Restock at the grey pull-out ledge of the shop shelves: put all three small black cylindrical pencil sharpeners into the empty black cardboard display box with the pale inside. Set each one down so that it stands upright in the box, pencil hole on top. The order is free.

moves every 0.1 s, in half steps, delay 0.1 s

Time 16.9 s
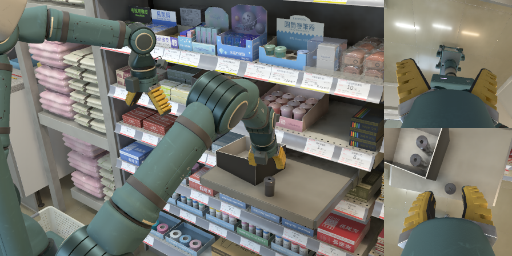C526 R546670532516589543594500465050e509584444 L464622531500600500577500436087e389556496

hold
hold
R500500500
R502514504
R505542511
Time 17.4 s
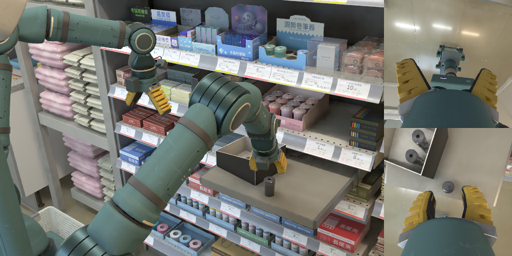C526 R546672531516589543594500465050e510584444 L464622531500600500577500436087e389556496

R505562516
R506568519
R505556516
R505546511
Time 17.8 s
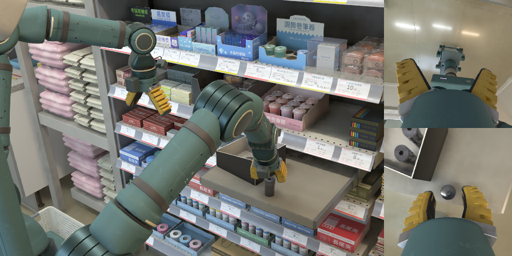C526 R547681533516589543594500465050e511591449 L464622531500600500577500436087e389556496

R504530508503500500474
R501518506
R500508503
hold
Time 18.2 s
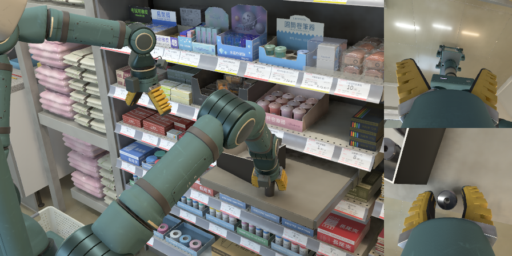C526 R548690535516589544594500465050e513596452 L464622531500600500577500436087e389556496

hold
hold
hold
hold
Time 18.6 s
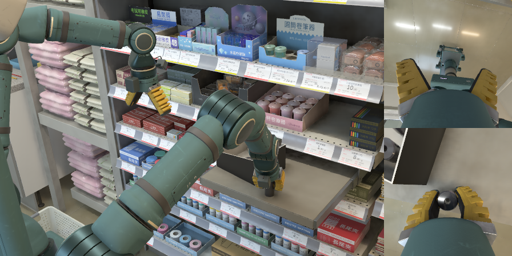C526 R548690536516588544594500465029e513596452 L464622531500600500577500436087e389556496

R500500500500500500496
hold
hold
R500472500
R499442502
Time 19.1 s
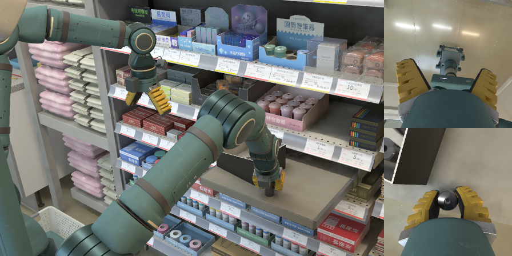C526 R548690536516588544594500465028e513596452 L464622531500600500577500436087e389556496

R499408502
R496396505
R489404529
R479422559
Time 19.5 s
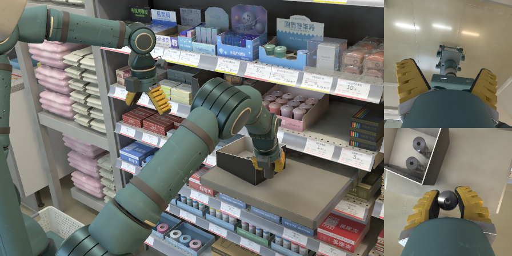C526 R547674536516588544594500465028e510588448 L464622531500600500577500436087e389556496

R464456590497502500500
R457478610
R452494621
R454502620
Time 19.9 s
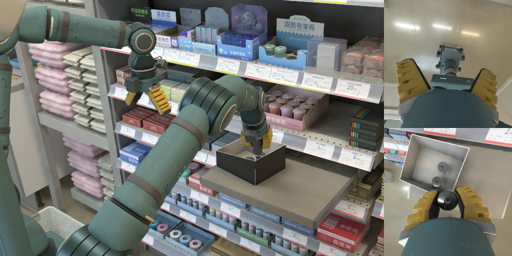C526 R540663555516589542593500464028e504591457 L464622531500600500577500436087e389556496

R458514605
R463522592503502500500
R473528567
R484528545
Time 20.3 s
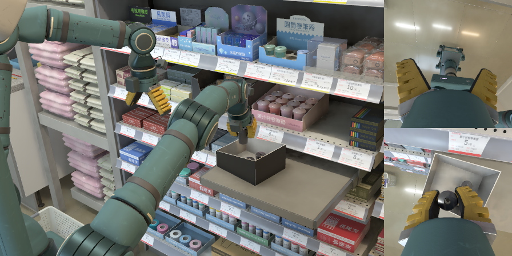C526 R531666576516589543593500464028e495609475 L464622531500600500577500436087e389556496

R494520522
hold
R500500500
hold
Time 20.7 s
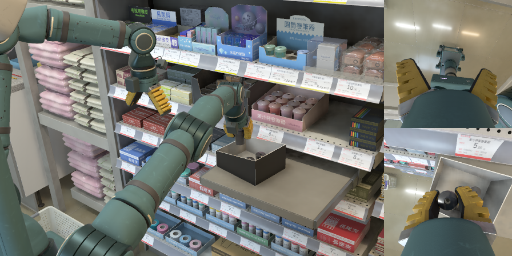C526 R530669580517589543593500464028e492619480 L464622531500600500577500436087e389556496

R500506500
R502528501
R502554501
R502568501
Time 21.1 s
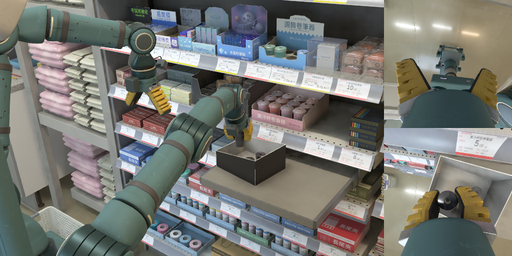C526 R530673580517589543593500464028e492620481 L464622531500600500577500436087e389556496

R502566501
R500558500
R500546500
R500534500
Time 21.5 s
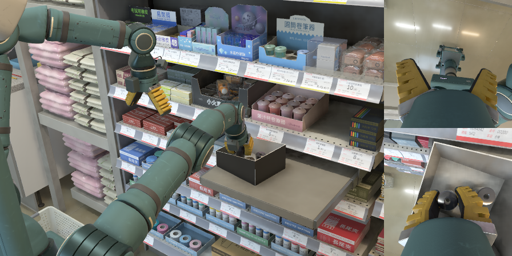C526 R530685580517589543593500464028e492626481 L464622531500600500577500436087e389556496

R500526500
R500514500
hold
hold
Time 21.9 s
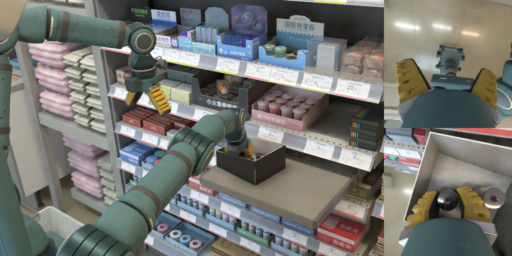C526 R530690580517589543593500464028e492630482 L464622531500600500577500436087e389556496

R500502500500500500514
R500502500500500500513
hold
hold
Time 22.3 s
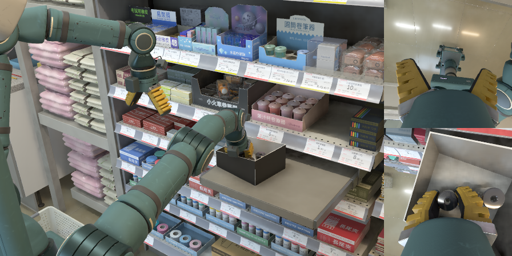C526 R530690580517588543593500464028e492629482 L464622531500600500577500436087e389556496

hold
hold
R500484500
R500458500
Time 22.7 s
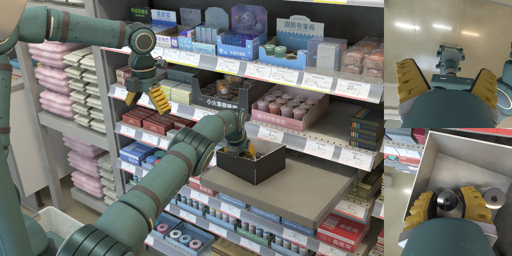C526 R530690580517589543593500464042e492630482 L464622531500600500577500436087e389556496

R500424497
R496398492
R488388476
R477396454497500500500
